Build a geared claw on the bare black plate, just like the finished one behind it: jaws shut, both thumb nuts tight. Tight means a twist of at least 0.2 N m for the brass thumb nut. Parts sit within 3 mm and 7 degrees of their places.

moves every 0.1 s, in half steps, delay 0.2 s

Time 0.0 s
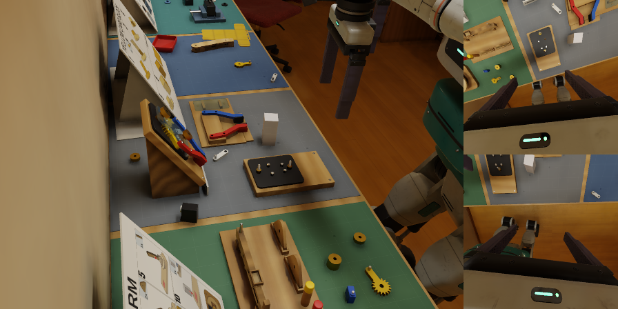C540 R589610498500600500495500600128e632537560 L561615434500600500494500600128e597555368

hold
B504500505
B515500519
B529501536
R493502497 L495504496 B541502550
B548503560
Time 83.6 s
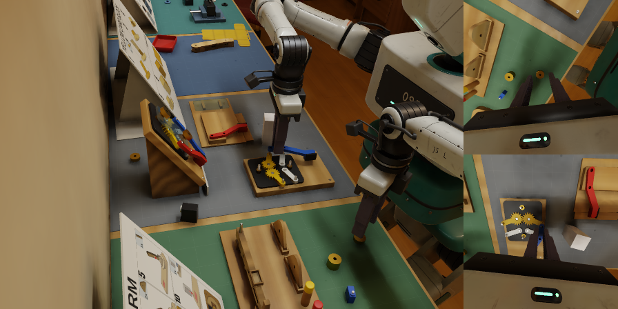C540 R539665452500600500490500599012e532598527 L579666390499600500566500575044e607585322

R498500501
hold
R498502501
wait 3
R500502500
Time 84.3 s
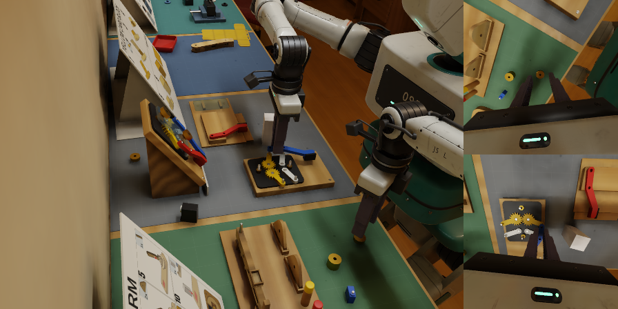C540 R539665452500600500490500599012e532598527 L579666390499600500566500575044e607585322

R500504500
R500506500
hold
R500504500
R500504500
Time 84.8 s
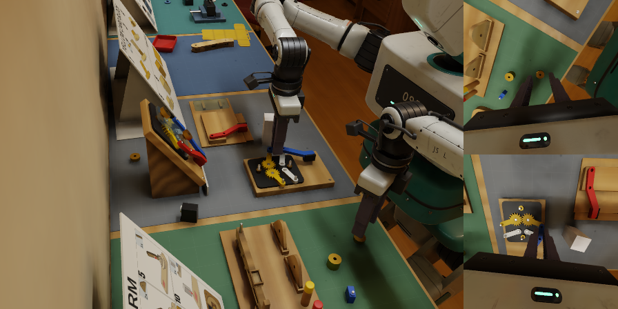C540 R538666452500600501490500599012e532599527 L579666390499600500566500575044e607585322

R500504500
R500504500
R501506502
hold
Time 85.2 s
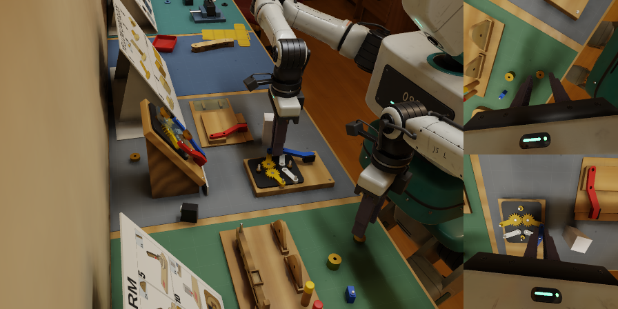C540 R538667452500600500490500599012e532599527 L579666390499600500566500575044e607585322

R500504500
R499504498
R500506500
R500506500
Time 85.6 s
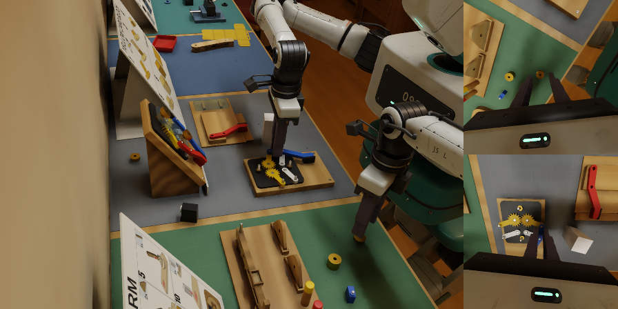C540 R539668452500600500490500599012e532600527 L579666390499600500566500575044e607585322

R500500500
hold
hold
hold
hold
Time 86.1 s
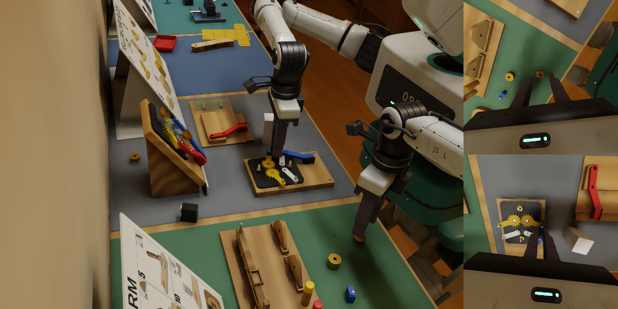C540 R538668452500600500490500599012e532600527 L579666390499600500566500575044e607585322

hold
R500500500500500500515
R500500500500498500511
hold
R500500500500500500500
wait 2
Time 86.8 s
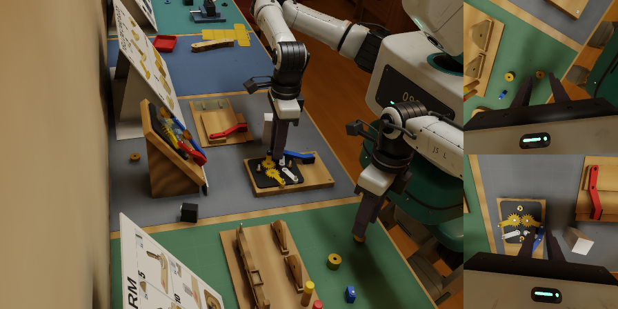C540 R538668452500600500489500599027e532600527 L579666390499600500566500575044e607585322

hold
hold
R500488500
R500474500
R500460500
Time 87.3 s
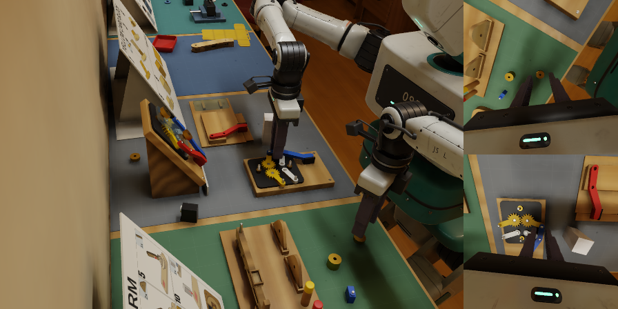C540 R539668452501600501489500599023e532600527 L579666390499600500566500575044e607585322

R501454502
R500460500
R500472500
R500486500
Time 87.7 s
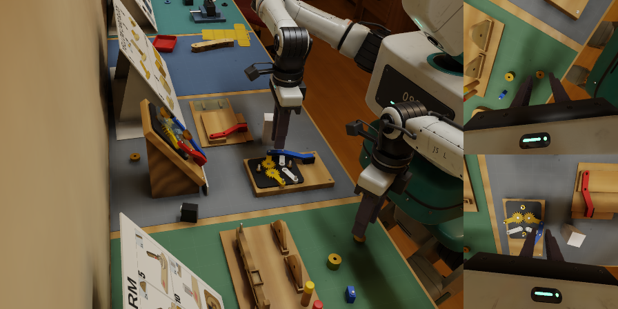C540 R538659452500600500489500599023e533597527 L579666390499600500566500575044e607585322

hold
hold
R489486502500498500506
R477472505500496500500
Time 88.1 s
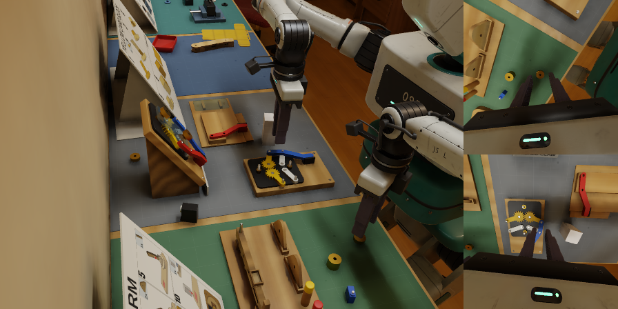C540 R539656452500600500489500599023e533596527 L579666390499600500566500575044e607585322

R461466510500492500500
R445466518500490500500
R438474525500488500500e510496515
R436484530500488500500
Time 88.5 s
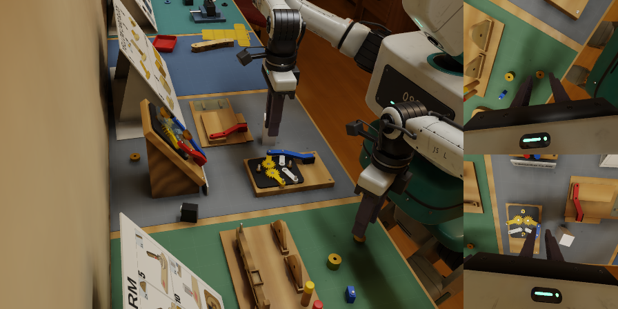C540 R532651454501600500485500599023e534595528 L579666390499600500566500575044e607585322

R437490535501488502500
R435494536501488502500
R437504535501488502500
R438514534501488502500
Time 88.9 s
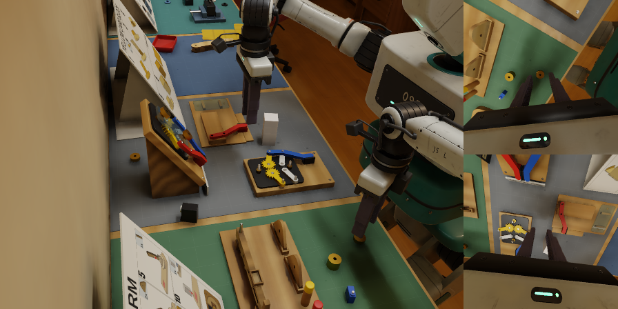C540 R518647461501600500475500597029e535596532 L579666390499600500566500575044e607585322

R446530534501490502500
R452542532501492502500
R464556525500494500500
R477562517
